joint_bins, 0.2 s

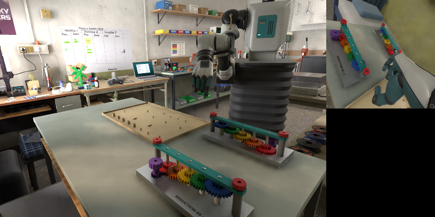R joints 26 0 103 4 -92 -6, 544 -215 976, 0 -1 -100, 99 13 0, 28, tips 16 17 106, 16 76 107, 7 43 74, -10 40 66, -21 39 59. Torso joints 405. Base. Camera 1293 -84 1160, -88 -37 -30, -38 92 -3

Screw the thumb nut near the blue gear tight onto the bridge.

121 144 146 139 119 141 74 128 128 128 128 128 128 128 128 128 128 128 128 128 128 128 128 128 128 128
